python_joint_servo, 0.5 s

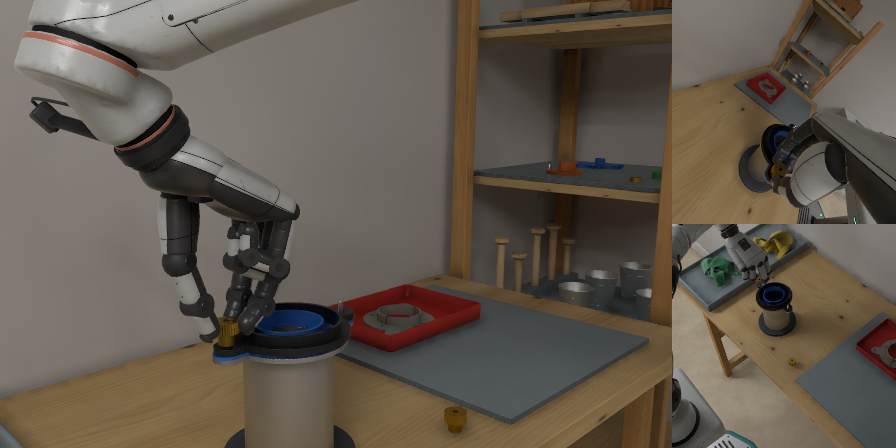R joints -37 30 77 -71 115 87, 592 233 188, 1 -4 -100, 11 -99 4, 16, tips 21 47 176, 35 85 178, 9 83 177, -14 61 79, -31 60 72. Torso joints 505. Base. Camera 27 574 404, 74 -64 -18, -65 -76 0
arm.servo_j([-0.646, 0.527, 1.349, -1.243, 2.005, 1.518])
arm.gripper.move(0.016)
arm.move_thumb(0.021, 0.047, 0.176)
arm.move_index(0.035, 0.085, 0.178)
arm.move_middle(0.009, 0.083, 0.177)
arm.move_ring(-0.014, 0.061, 0.079)
arm.move_little(-0.031, 0.060, 0.072)
torso.move(0.505)
base.move(0.000, 0.000, 0.000)

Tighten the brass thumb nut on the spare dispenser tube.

arm.servo_j([-0.644, 0.528, 1.338, -1.254, 2.018, 1.488])
arm.gripper.move(0.020)
arm.move_thumb(0.021, 0.045, 0.176)
arm.move_index(0.035, 0.088, 0.179)
arm.move_middle(0.008, 0.086, 0.177)
arm.move_ring(-0.015, 0.061, 0.079)
arm.move_little(-0.030, 0.059, 0.072)
